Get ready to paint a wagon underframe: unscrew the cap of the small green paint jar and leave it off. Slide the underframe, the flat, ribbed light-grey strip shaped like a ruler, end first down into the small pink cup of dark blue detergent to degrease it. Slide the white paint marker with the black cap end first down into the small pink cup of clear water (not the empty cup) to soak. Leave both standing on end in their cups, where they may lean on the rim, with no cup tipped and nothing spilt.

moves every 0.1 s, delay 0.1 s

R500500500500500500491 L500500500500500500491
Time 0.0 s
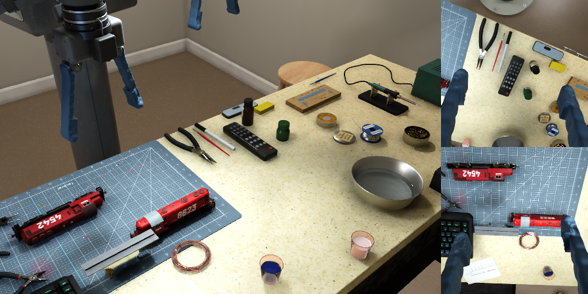C536 R450601409500600500564500577124e369553392 L497587497500600500565500576124e538535569

R504502504501503499500 L502503500
R511505509503507496481 L506507499500501500483
R524511520507515493500 L513514497500503500500
R537518531512524489491 L520521495500504500491
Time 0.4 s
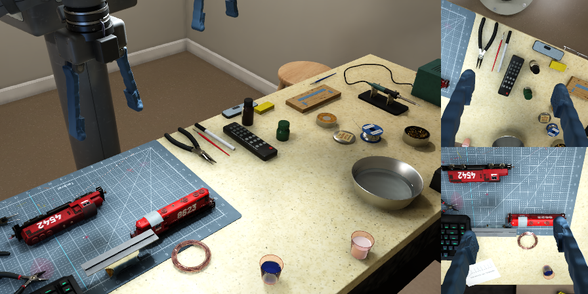C536 R453602412504600503569495572105e371554392 L499589497500600500566500575107e538536570

R548523541517531487500 L526527494500506500500
R554526547520535485490e513536505 L529530494500506500492
R557526550523537486500e514540507 L530532494500507500500
R558527552526537487491e513544510 L531532494500507499491
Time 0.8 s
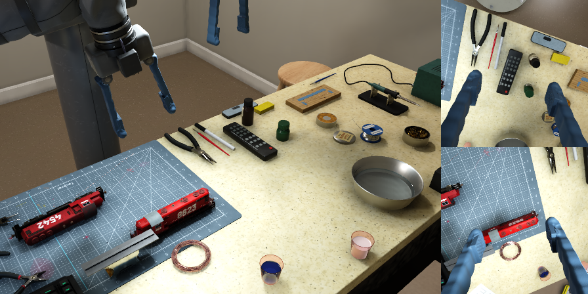C536 R470610426522596519588472538086e376564393 L508599495499600500571500570090e538540572

R558526552529536488500e513545512 L531532493499507499500
R557527552531535490490e512548515 L531533492499506499491
R556526551532534491500e513550519 L530533492499506499500
R556525551534532493491 L530534493500506500492
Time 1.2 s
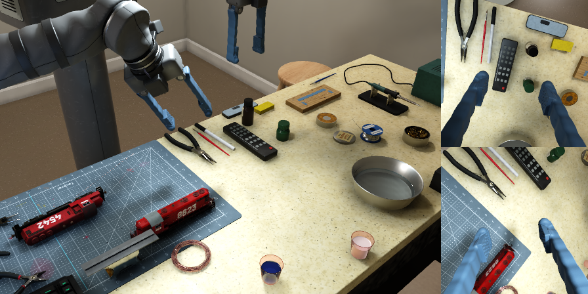C536 R489619443543583535590458488067e381579398 L518610492500600500576500565072e539545573

R557524551536531494500 L530533493500507499500
R558524551538529496492 L530534494500507499491
R558524550539526497500 L530534494499507499500
R557525550540524498500 L529534494499507500495
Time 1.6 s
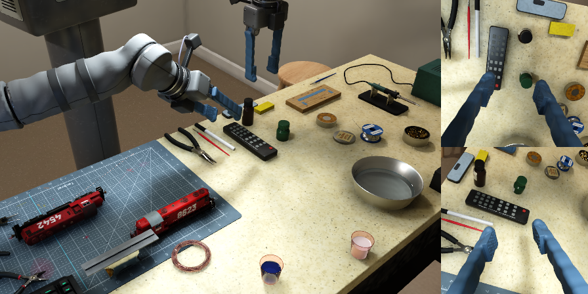C536 R508628460561563549577469444050e388596407 L528621490500600500581500558055e539550572

R553528546537520499500 L529533493499506500500
R548531541532516500500 L528531493500506499500
R539536532523511500500 L524526494500505499500e499503492
R530540524514507499500 L519520496500504499500e500493492
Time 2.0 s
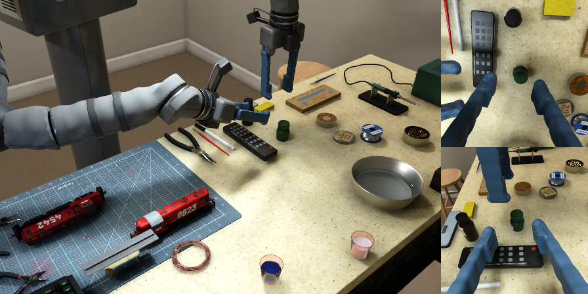C536 R525638474571542557564496423050e397612423 L538632487500600501585500552050e538554570

R520538516 L512512497e500489494
R513532511 Le500492497
R508521507500501500500
hold
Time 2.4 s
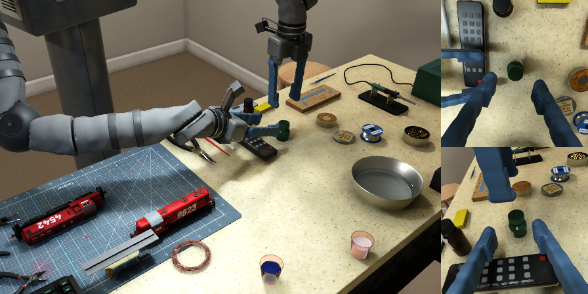C536 R531649478573538557562499421050e400618432 L541635487500600500586500551050e538551568

hold
R500501500
hold
hold
R503503502 L501504500500499500494
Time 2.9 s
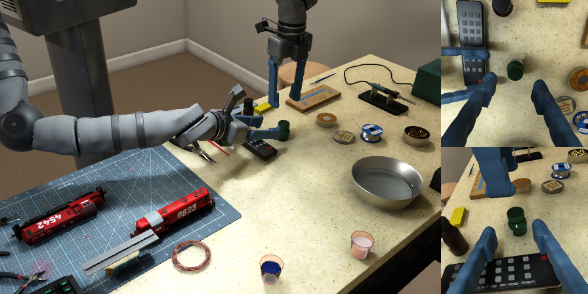C536 R531650479573539556561499421050e401618432 L541635487500600500586500551050e538551568

R507507504 L502510500500497500489
R513512509 L503520499500494500500
R517516512 L503528499500491500500
R520517514 L502532499500491500500
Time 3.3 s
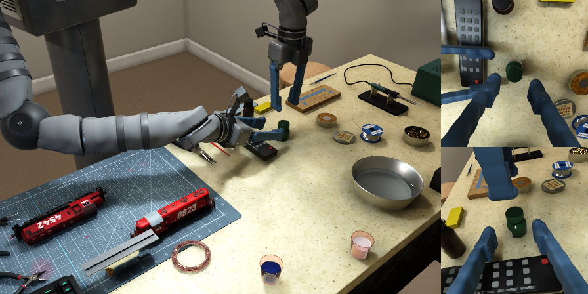C536 R534653481573538557562500421050e404619436 L541640486500600500583500556039e538554567

R520516514 L501531500499492500500
R518513513 L499526500
R515510512 L500521500500497500500
R511507509 L500515499
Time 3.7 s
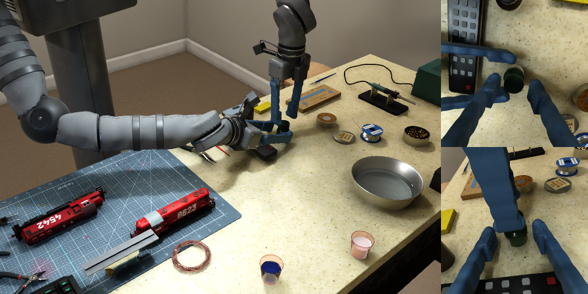C536 R541658486573538557562500421050e411619442 L542649486500600500579500561039e538560566

R508505507 L500511499
hold
hold
R501501500 L500501500
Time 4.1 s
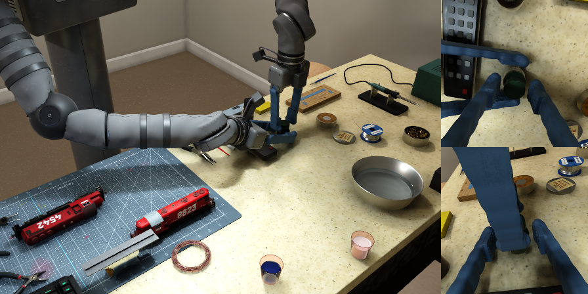C536 R543659487573539556561499421050e413619444 L542652486500600500579500562039e537561565

hold
R500500500500500500472 L500500500500500500480
R500500500
hold
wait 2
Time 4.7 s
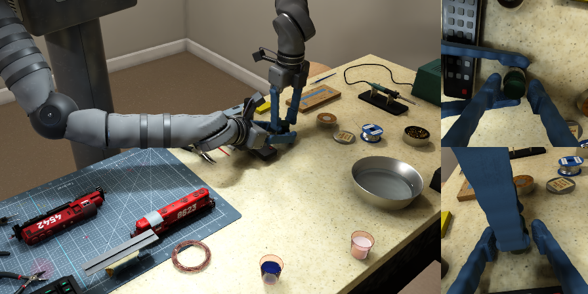C536 R543659487573539556561499421034e413619445 L541652486500600500579500562029e537561565

hold
hold
hold
L500500500499494500500
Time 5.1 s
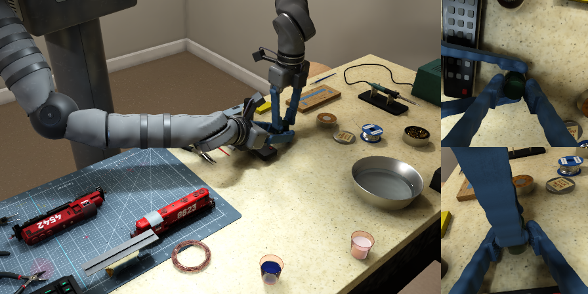C536 R543659487573539556561499421033e413619445 L541652486500600501578500562027e537561565

L500500500499488500500
L501500500500477499500
L502500500500466500500
L501500500500454500500
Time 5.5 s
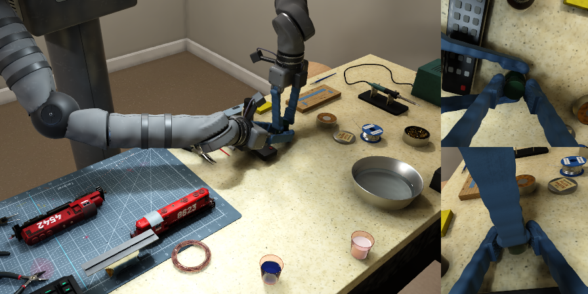C536 R543659487572539558563499422033e414619445 L541652486500600501565500576027e537562566

L501500500499444500500
L501500500499438499500
L500500500499435500500
L501500500500434500500
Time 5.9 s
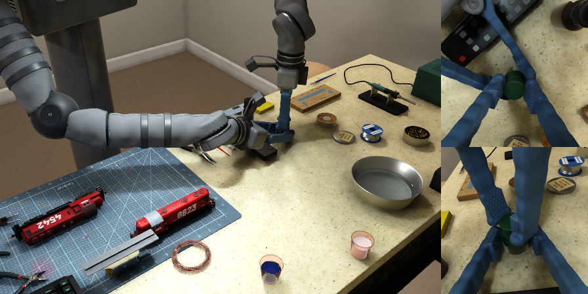C536 R543659487573539556562499421033e413619444 L541652487500600500504500600027e537565567

L501500500499434500500e497517504
L501500500500434499500e496518504
L500500500499434499500
L501500500500433499500
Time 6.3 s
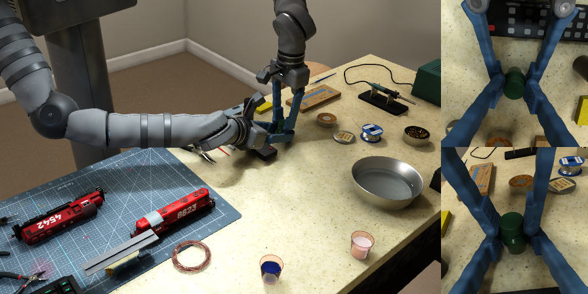C536 R543659488573539556562499421033e413619445 L541652487500600501433499574027e536571568

L500500500499433499500
L500500500499434499500
L500500500499434499500
L500500500499434499500
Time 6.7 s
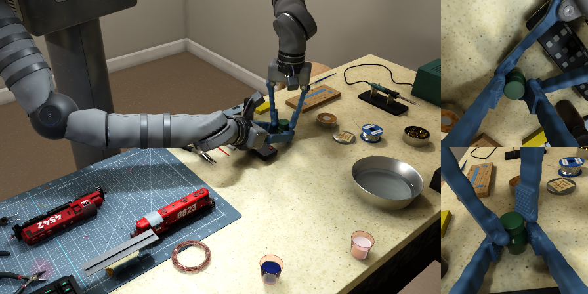C536 R543659488573539556562498421033e413619445 L541652487499600501400499507027e535576568

L500500500500434499500
L500500500500434499500e494519502
L499500500500434499500e494517502
L499500500500434499500e496512502
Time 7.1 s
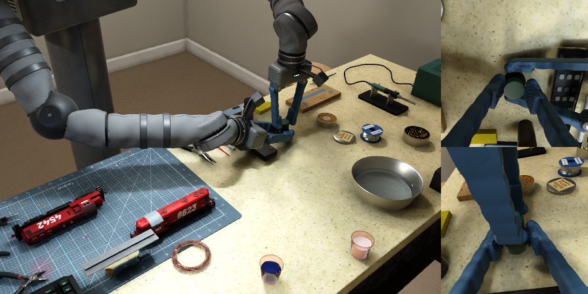C536 R543659487573539556562499421033e413619445 L541652486499600500424500435027e533581569

L499500500500434499500e498505501
L499500500500434499500e499503500
L499500500500434499500e500500500
L499500500500434500500e500501501
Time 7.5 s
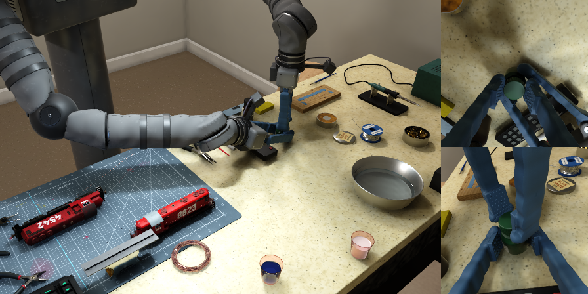C536 R543659487573538556562499421033e413620445 L541652486500600500490500400027e532583569

L499500500500434500500e500500501
L499500500500434500500e500500501
L499499499500434499500e499502501
L499498499500436499500e500499501
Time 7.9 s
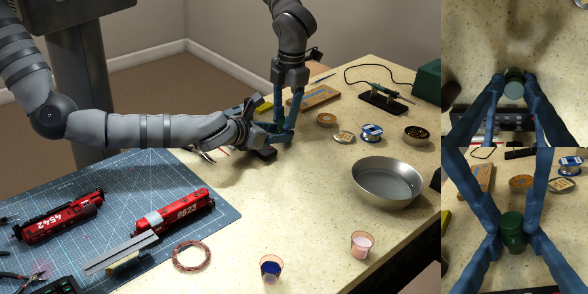C536 R543659487573539556562499421033e413619445 L541652486500600501562501422027e532583569

L499497499499439499500e500500501
L500496500499449500500e502496501
L500496500500460501500e501496501
L501497500500476501500
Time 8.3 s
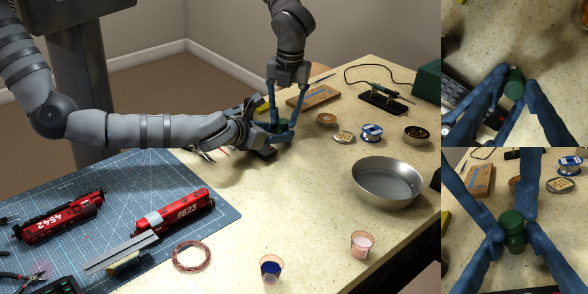C536 R543659487573539556561499421033e413619445 L541651486500600500596500473027e532582569

L500498500500488500500
L500499500
hold
hold
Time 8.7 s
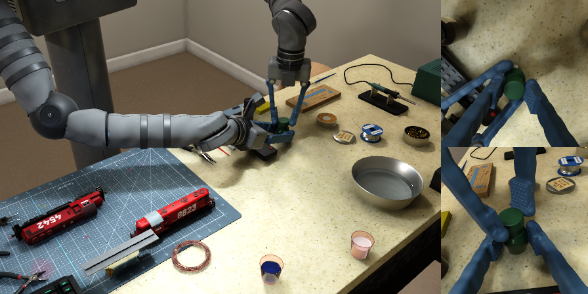C536 R543659487573539556561499421033e413619445 L541650486500600500599500483027e532582569

hold
L501496500
R500500500500500500517 L501492501500501500500
L500486506500507500500
L497485514500516500500
L495489525500530500500
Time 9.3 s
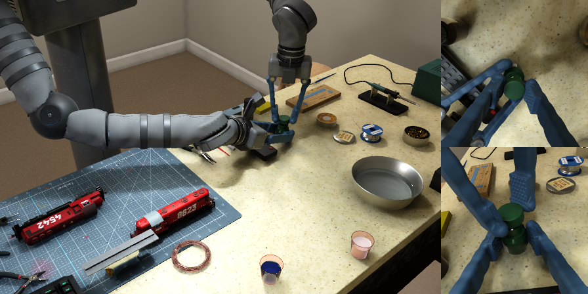C536 R543659487573539557561499421033e413619445 L541647487501600500598499479027e533579571

L493496534500542501500
L493506537501545501500
L493515534501541501500
R499499499 L495528524501529500500
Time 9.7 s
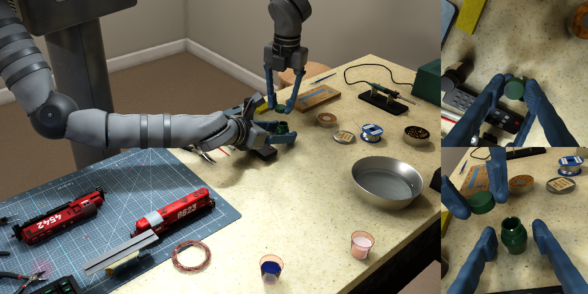C536 R543659487573539557561499421050e413619445 L539646498500600500579500439027e535575582

R498498498 L497536514500517500500
R494494494 L499537506
R489489491 L500532502
R484484487 L500522501
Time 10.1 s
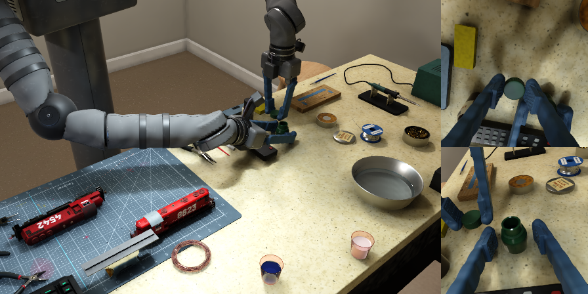C536 R542658486573539556561499421050e411619442 L538657502500600500565500424027e533580585

R482481485 L500513500
R484483486 L500506500
R487487490
R492493495
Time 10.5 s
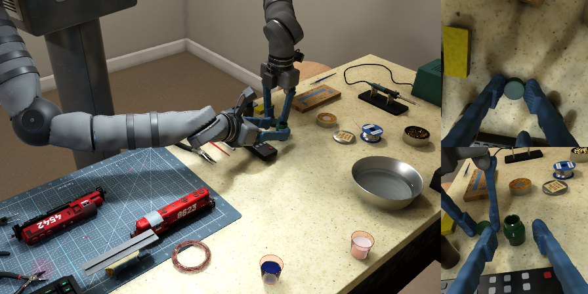C536 R536652482573539556561499421050e405618436 L538662502500600500565500424027e532581585

L500501500500500500515
hold
hold
hold
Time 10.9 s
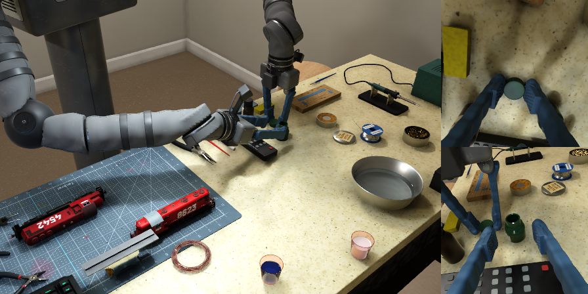C536 R535651481573539556561499421050e404618435 L538662502500600500565500424028e532581585

hold
R500500500
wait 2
R500493500 L499495502
R499485499499500500500 L499487502
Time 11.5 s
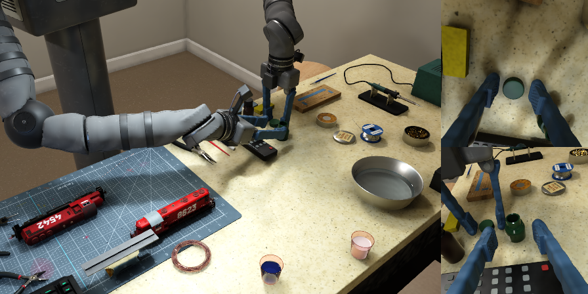C536 R535651481573539556561499421050e404618435 L538662502500600500565500424043e532581585

R497473496497499499500 L501474502
R492466490493497497500 L502463503
R482466477484492493500 L508456510
R472471464475487490500 L513454518
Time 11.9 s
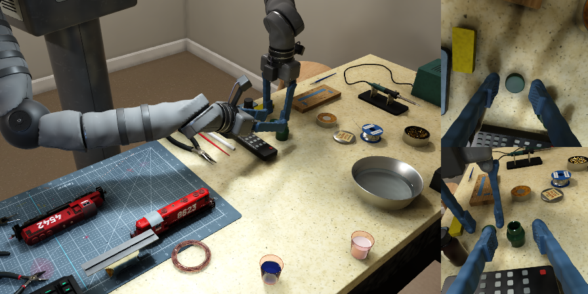C536 R533642479573540556563494422050e403614428 L539653503501600500565499424043e534576587

R462480452467482487500 L522455528
R456487446462478485500 L527457534
R451492441460475484500 L530458538
R449496440459472484500 L529461537
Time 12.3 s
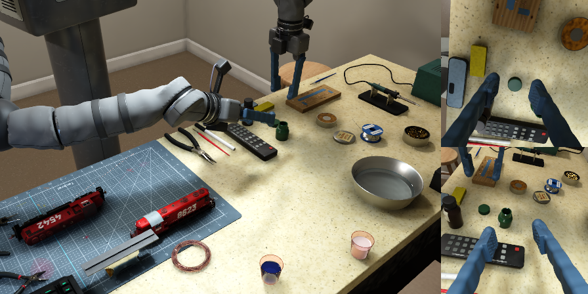C536 R520635463569550552572458445050e392605415 L546638513501600499565499424043e534567597

R449499440459470485500 L524468531
R450501441460468485500 L518477523
R450500440461467486500 L510487513
R450499438462465487500
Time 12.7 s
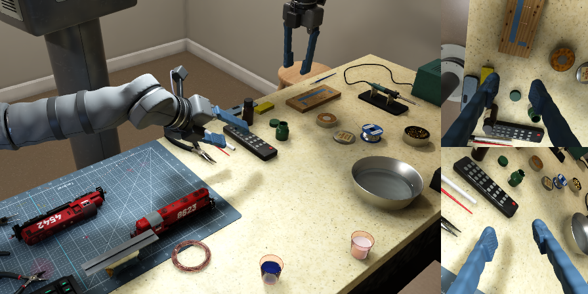C536 R504634443562563547572431497050e378597406 L554628522500600499565499424043e533561604

R449499437463464488500
R449501436464463489500e469481488
R448502435465462490500e471483491
R449503436466460491500 L500500500
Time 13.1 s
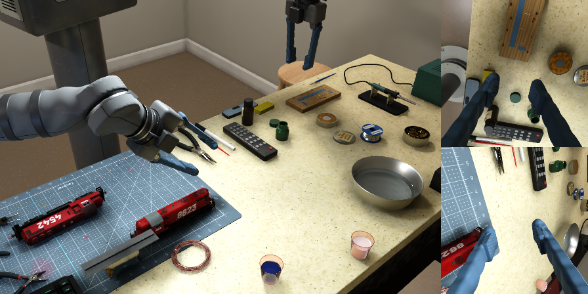C536 R487634423554574541551433554050e367590401 L554627523500600500565500424043e533561604

R449502437468459492500
R448502439469458493500
R447502439470457494500
R446502439471456495500
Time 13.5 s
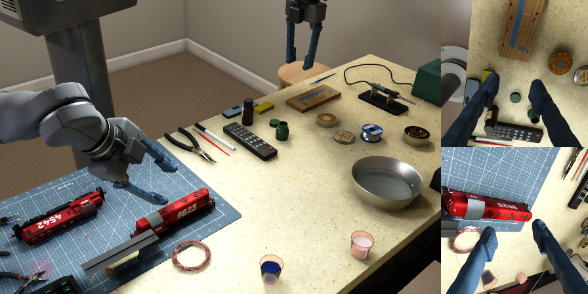C536 R469635402543583534511458590050e358585399 L554627523500600500565500424043e533561604

R447501438473455496500
R450500439475456497500
R457504447478460498500
R467509459482467499500
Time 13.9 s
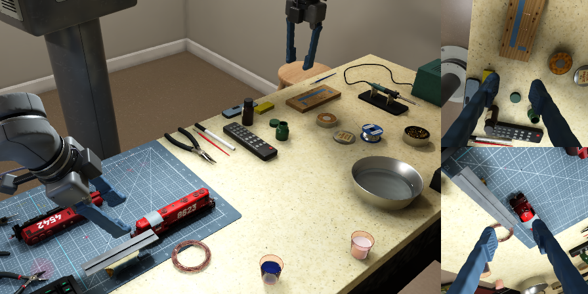C536 R451635382533591526461488591050e353581399 L554627523500600500565500424043e533561604

R480513475488478500500
R491513487493487500500
R497510495
hold
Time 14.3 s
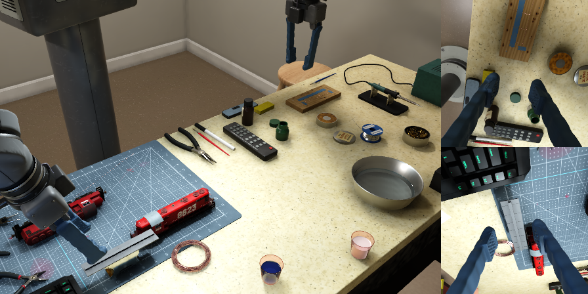C536 R445639374527594521439500579050e353582399 L554627523500600500565500424043e533561604

hold
hold
hold
R501504501500500500496
R503509503500500500494
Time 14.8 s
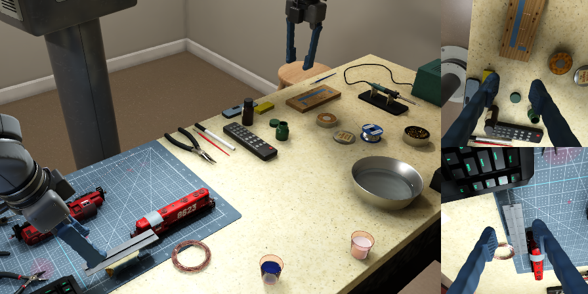C536 R444640373527594521438500579050e353582399 L554627523500600500565500424043e533561604

R505517505
R506523507500501500504
R506525507
R506524507
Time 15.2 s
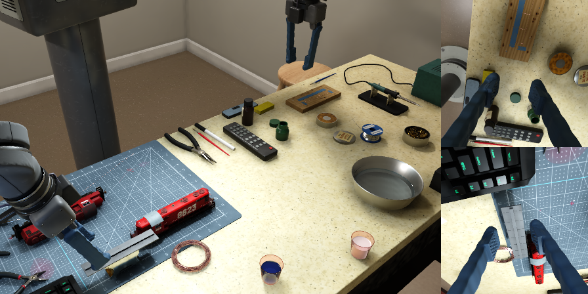C536 R446645375527594521438500579044e354585400 L554627523500600500565500424043e533561604

R507520505500500500500
R506517504
R504512503
R502508502
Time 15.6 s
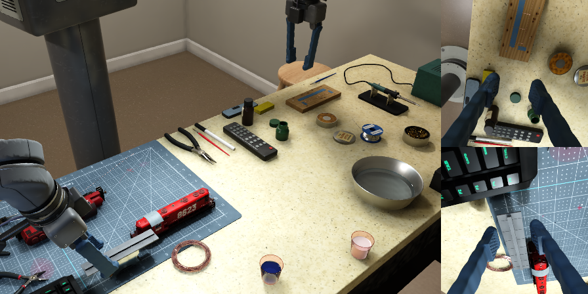C536 R448652377527594521439500579044e356588401 L554627523500600500565500424043e533561604

R501504501
hold
hold
R500500500500500500480
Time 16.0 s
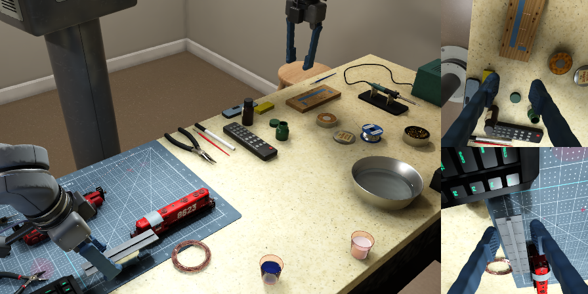C536 R449654377527594521439500579044e357589401 L554627523500600500565500424043e533561604

hold
hold
hold
hold
R500500500500500500493
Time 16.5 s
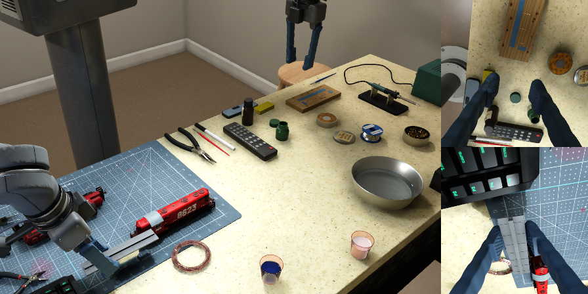C536 R449654377527594521439500579028e357589401 L554627523500600500565500424043e533561604

hold
hold
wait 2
R500495500
R501488501
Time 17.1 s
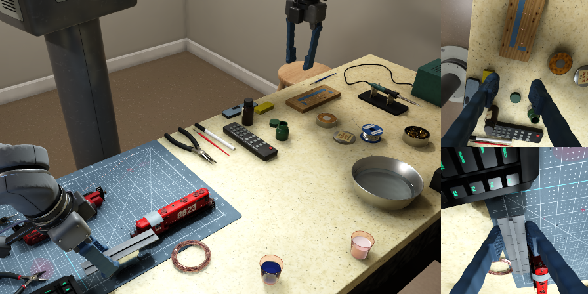C536 R449653377527594521439500579027e357589401 L554627523500600500565500424043e533561604

R503477501498499499500
R507467500496497498500
R517458499490492496500
R527452498483487494500
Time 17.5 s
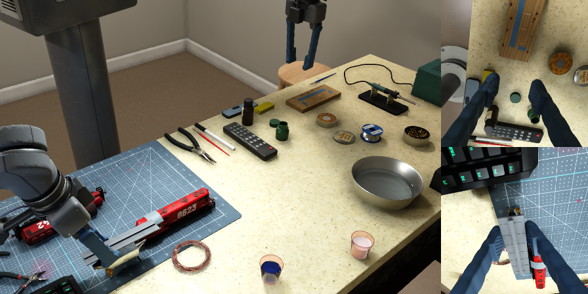C536 R451644377528594517436505577027e356585400 L554627523500600500565500424043e533561604

R537450498476482492500
R544451498471479492500
R549460497467477493500
R553470496465476494500
